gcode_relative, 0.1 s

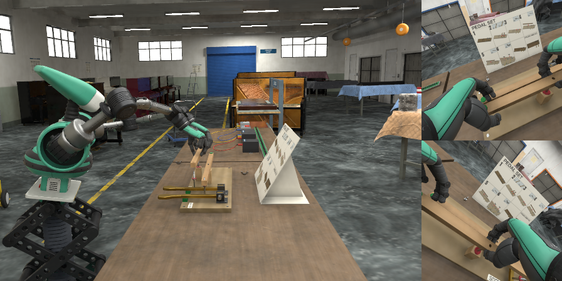R 628 -63 1000, 2 -3 -100, 97 -26 2, 16, tips 16 30 124, 24 61 125, 9 61 124, -10 43 56, -22 42 51. L 675 99 995, -10 -35 -93, -96 27 0, 36, tips 15 -21 124, 23 -73 125, 6 -71 125, -10 -40 66, -21 -39 59. Base. Camera 335 -1756 1376, 20 96 -18, 98 -21 -2

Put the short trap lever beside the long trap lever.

T1 G91 G1 X0.0 Y0.0 Z0.0 A0.0 B0.0 C0.0 S1.2
T2 G91 G1 X0.0 Y0.0 Z0.0 A0.0 B0.0 C0.0 S28.8
T2 M100 (thumb) 0.1 -1.6 0.0
T2 M100 (index) 0.0 1.2 0.0
T2 M100 (middle) 0.0 1.7 0.0
